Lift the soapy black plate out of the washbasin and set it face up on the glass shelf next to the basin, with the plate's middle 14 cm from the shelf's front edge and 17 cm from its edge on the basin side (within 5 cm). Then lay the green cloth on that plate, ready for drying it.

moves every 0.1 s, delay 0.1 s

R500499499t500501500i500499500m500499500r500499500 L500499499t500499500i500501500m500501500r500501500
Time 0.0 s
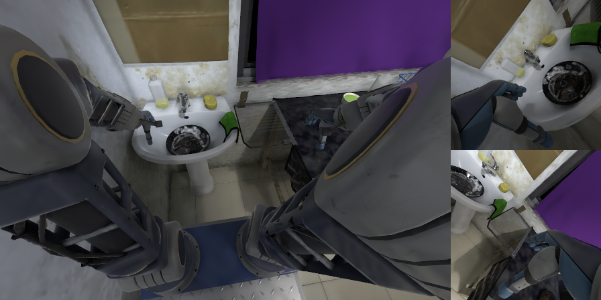C554 R569602341500600500486500599081t513490603i518589604m503590605r489590602e530521259 L434618357500600500514500401081t513510603i518411604m503411605r489410602e458521272

R492502505499503501500t500503501i500498501 L499501502500497498500t500497501i500502501r500502500
R479507514498509504500t500510503i500495502m500497501r500496500 L497503508499491496500t500490503i500505502m500503501r500504500
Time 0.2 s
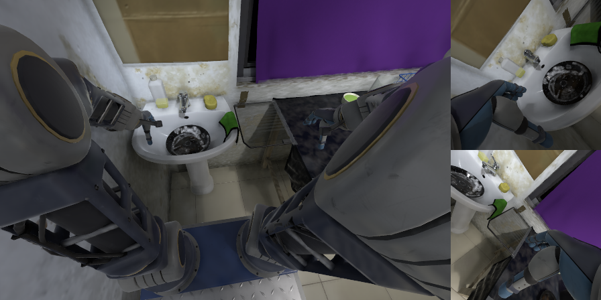C554 R569602341500600500487500599081t513490603i518588605m503589605r489589602e530521259 L434618357500600500515500401081t513510603i518412605m503411605r489410602e458521272

R469511521497513506500t500502501i500498501m500497500r500497500 L494505512498487494500t500498501i500502501m500503500
R464514525496516506500t500501500m500499500r500499500 L493507514498484493500t500499500m500501500r500501500
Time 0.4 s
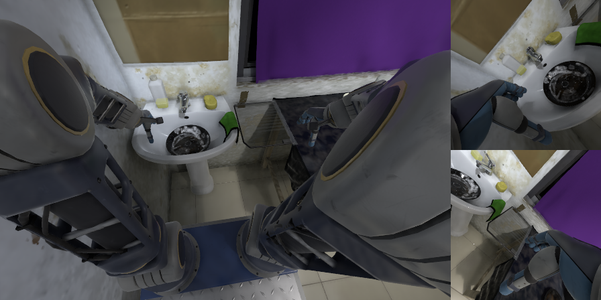C554 R563604345496600498495502600079t513495605i518586605m503588606r490587602e529521260 L433619360504600499523498403079t513505605i518414605m503412606r490413602e458521274

R462514527496517507500t500500499i500498500m500496500r500497500 L493507515499483492500t500500499i500502500m500504500r500503500
R461514527497517507500t500505501i500499500m500499500r500496500 L494507515499483492500t500492502i500503501m500501500r500504500
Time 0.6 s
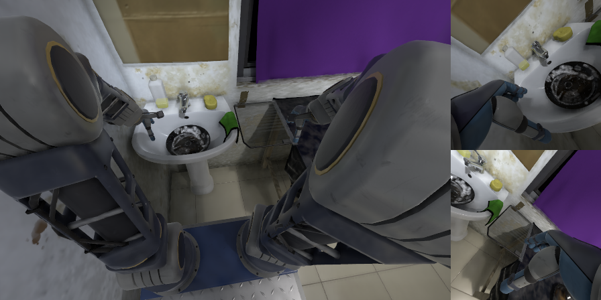C554 R555608351491599495507506600079t512495605i518585606m503587605r490586602e529520263 L432621363510599498535495406079t513505605i518415606m503414605r490414602e458522279

R461514526497517507500t500515502i500494501m500496500r500495500 L494507514498484492500t500497500i500503500m500504500r500504500
R462514525497516508500t500504501i500499500m500499500 L494507514498484492500t500495501i500501500m500501500
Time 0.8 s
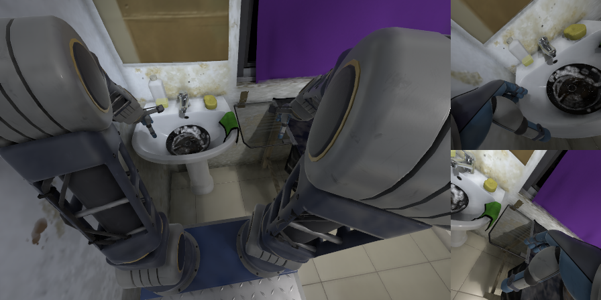C554 R546611357485599494519509598074t513497605i518583606m503585606r490583602e529520267 L431623367517599499546491412074t513502605i518417606m503415606r490417602e458523284

R464513524497516507500t500511501i500494501m500497500r500497500 L493507514498484493500t500500499i500501499m500504500r500504500
R467512522497515506500t500496498i500498499m500496500 L495506512499486494500t500500499i500502499m500504500r500503500
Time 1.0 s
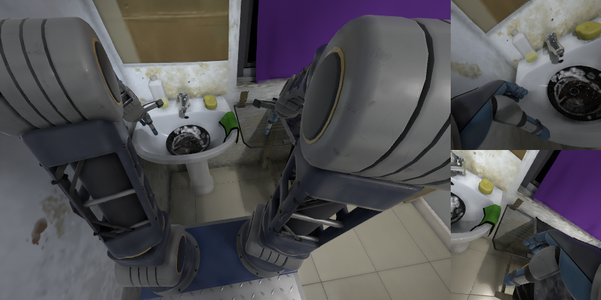C554 R537615363479598493530513594066t513504606i518581606m503583606r490581602e529520273 L429624370523597500556486418071t513501605i518418606m503417606r490418602e459525289

R468511522497514507500r500496500 L495505511499487494500m500504500r500505500
R466513523497515507500t500495499i500500499m500496500 L494506512498485493500t500501499i500504500m500504500r500503500
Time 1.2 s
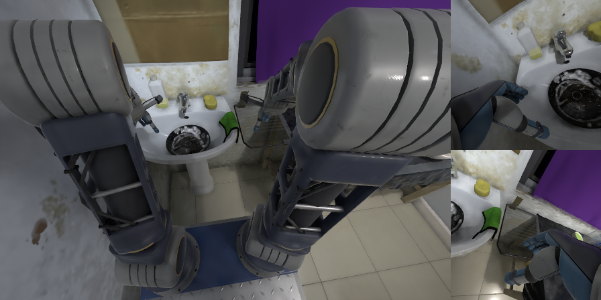C554 R530617368474596493539517590062t513505606i518578606m503581606r490580602e530521279 L428626373527596501564483425068t513500605i518420605m503419606r490420602e460526293

R464515524496516507500t500499500m500499500r500495500 L494507514498484493500t500497500i500505500m500505500r500504500
R462514526496517507500t500503500i500497500m500497500r500497500 L494507514499484493500t500496500i500505500m500505500r500503500
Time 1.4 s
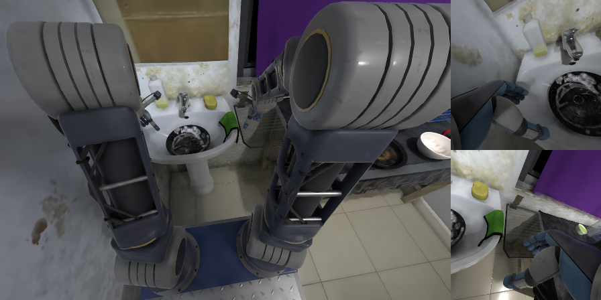C554 R522620373468595494548522585065t512501605i518578605m503579606r490578602e531521286 L427627376532595503571478433067t513501605i518422605m504422606r490423602e461528298

R462514527496518507500i500498500m500499500r500497500 L494507514499484492500i500505500m500505500r500504500
R461515526497518507500t501514500i500492501m500496500r500498500 L494507515498484492500t500497500m500504500r500503500
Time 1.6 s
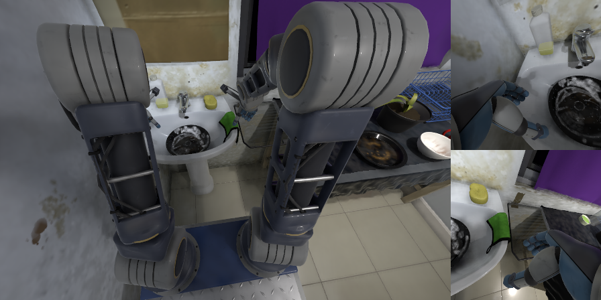C554 R513624380463593495558527577062t513503605i518577605m503578606r490575602e530523295 L426629379537593507577473443060t513498605i518425605m504425606r490425602e462531303

R462516526497517507500t500503500i500495500m500495500r500495500 L493508515498483492500t500497500i500504500m500505500r500504500
R463517525496517507500t500503500 L494510514498483492500t500496500i500503500r500503500
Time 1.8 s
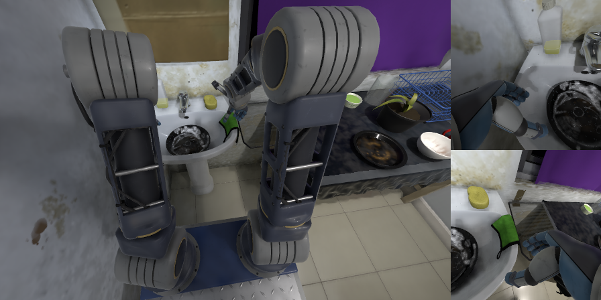C554 R507623384458591498565532568053t513509605i518573606m503576606r490574602e529522301 L427627381542590510582467454057t513497605i518427605m504427606r490427602e466529306

R465519524496517508500t500500499i500498499m500495499r500495500 L494512513498483492500i500504500m500504500r500504500
R469523521497517508500i500497500m500495500 L496517512498484492500t500496500
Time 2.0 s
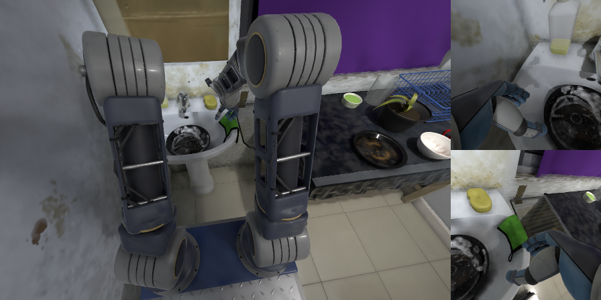C554 R498627390452588500572538558051t513509605i518571606m503573606r490571602e525526309 L426629384546588515585461466052t513495605i517430605m504430606r490429602e466532311

R474527518497517507500t500503500m500498500r500497500 L496523511498484493500t500496500i500504500m500503500r500504500
R479533516496517507500t500514499i500491500m500495500 L497530510499483493500t500496500
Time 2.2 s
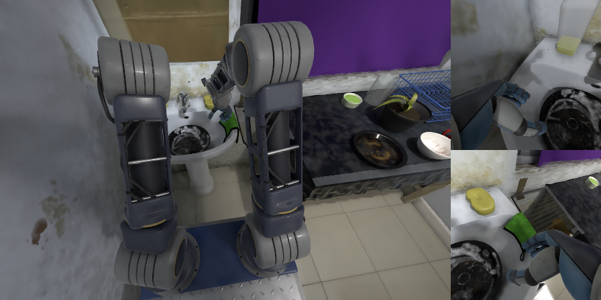C554 R491633395448585505576544547047t513510604i518569605m504570605r490569602e521530316 L425634387549585519586455477049t513493605i517431605m504432606r490431602e466536316

R484538514496517507500t500502500i500499500m500499500r500497500 L498536509499483492500t500496500i500503500m500503500r500503500
R489543510497516507500t500510498i500494499m500495499 L499541508498484492500t500496500
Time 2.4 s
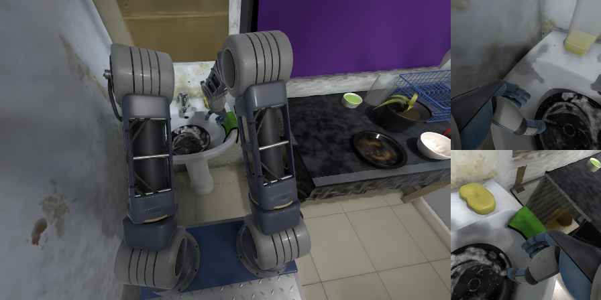C554 R487641398444583509579550535038t513516604i518565606m504568605r490567602e516536323 L424641390551582525586450489044t513490605i517434605m504433606r490433602e466541321

R494545507497515507500t500496500i500500499m500497500 L500544507498485493500t500495499i500504499m500503499
R497538505497513506500i500499500 L501537505499487494500t500497500i500501500m500501500r500501500
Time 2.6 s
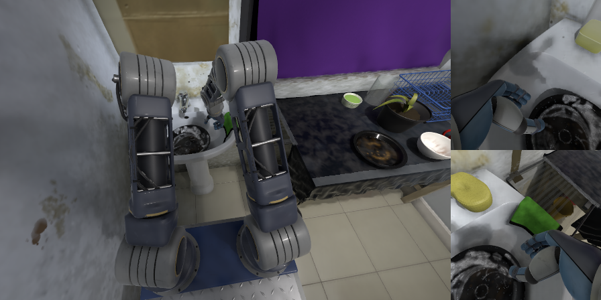C554 R485651401441580514580555524034t513518604i518564605m504566605r490566602e513542329 L424651392553580530583445500041t513488605i517435605m504435606r490434602e464547327

R499527503498509504500 L500527502499491496500t500493499i500504499m500502499e498520515
R500514500499505502500 L500514501500495498500t500500501i500499500m500499500
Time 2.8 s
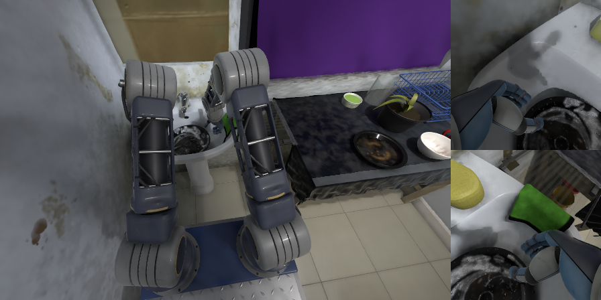C554 R484659402440578517580558516037t513515604i518564605m504565605r490566602e511547334 L424658393553578534581441509037t513486604i517436605m504436605r490435602e463553331

L501504500t500501500
Li500498501m500499500
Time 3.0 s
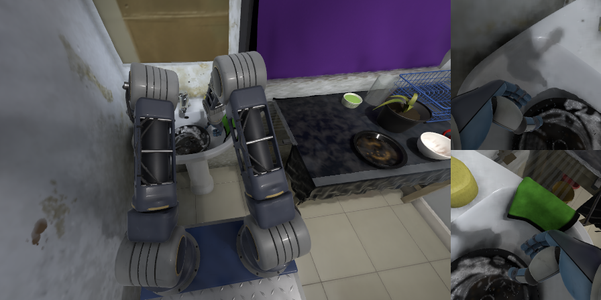C554 R484661402439577518579559513038t513514604i518564605m504565605r490565602e511550336 L424661394553577535580440511035t513484605i517437605m504436605r490435602e463555333

hold
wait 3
R501498499 L501498498
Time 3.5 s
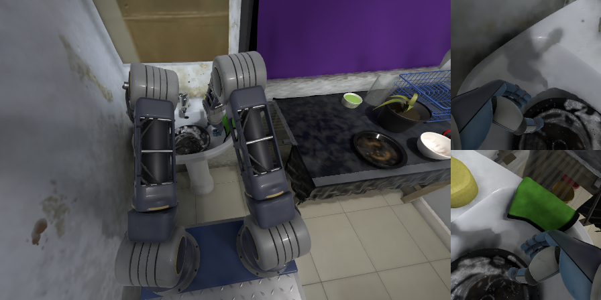C554 R484661402439577518579559513038t513514604i518564605m504565605r490565602e511550336 L424661394553577535580440511038t513486604i517436606m504435605r490435602e463555333

hold
hold
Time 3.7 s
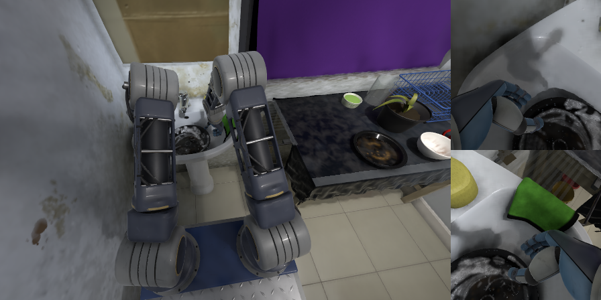C554 R484661402439577518579559513038t513514604i518564605m504565605r490565602e511550336 L424661393553577535580440511038t513486604i517436606m504435605r490435602e463555333

hold
R498509499 L501509499
R496520498r500499500 L502520499t500499500i500501500r500501500
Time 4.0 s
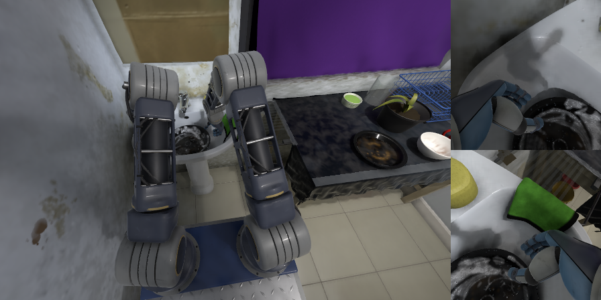C554 R484661402439577518579559513038t513514604i518564605m504565605r490565602e511550336 L424661393553577535580441511038t513486604i517436606m504435605r490435602e463555333

R495526498t500505500i500497500m500499500 L504527500m500501500
R494526498t500504500i500495500m500495500r500495500 L505527500t500494500i500506500m500505500r500506500
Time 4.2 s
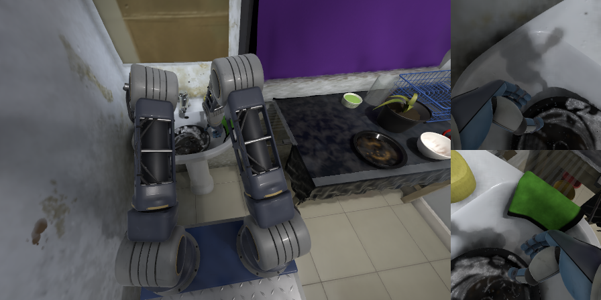C554 R483666402439577518579559513038t513514604i518564605m504565605r490565602e509553338 L425665393553577535580440511038t513486604i517436606m504435605r490435602e462557335

R493522498t500511500i500488500m500488500r500488500 L506522500t500488500i500513500m500511500r500512500
R494515498t500511500i500489500m500488500r500488500 L506515499t500488500m500511500r500512500
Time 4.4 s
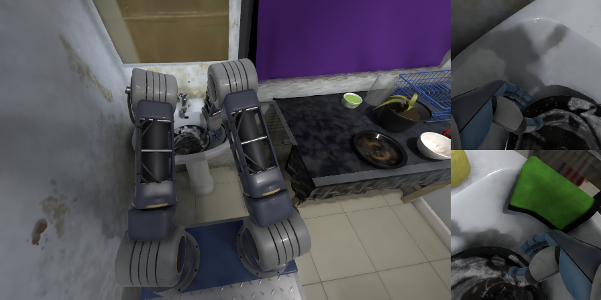C554 R482672402439577518579559513033t513517604i518562605m504563605r490564602e507556340 L426672394553577535580440511035t513484604i517437606m504437605r490437602e461561337

R496507498t500506499i500496499m500499499r500494500 L504507499t500496500i500507499m500504500r500505500
R499501499t501518495i500490497m500496498r500496500 L502501499t500497500m500505500r500503500
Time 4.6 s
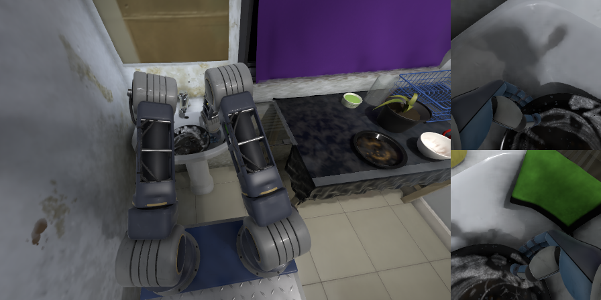C554 R481675401439577518579559513019t513523604i518554606m504555605r490555602e505559341 L427675394553577535580441511018t513476605i517446606m504444605r490445602e460563338

Rt500502500i500499500m500497500 Lt500498499i500503499m500501500
Rm500497501 L500499499t501489496i500507498m500503499
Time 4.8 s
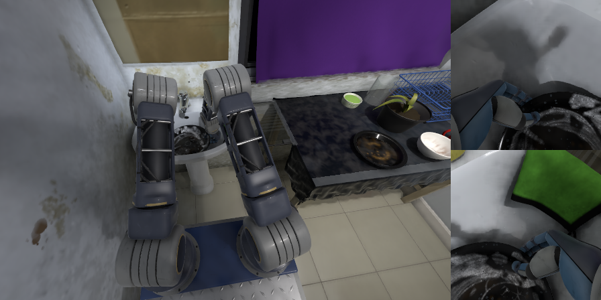C554 R480676401439577518579559513013t513528603i518552604m504555604r490553602e504560341 L428676394553577535580441511015t513475605i517449605m504446605r490447602e460563338

Rm500502501r500497500 Lt500495499i500501500m500501500
Rt501511497i500493498m500498499r500500499 Lt501488497i500504499m500503499
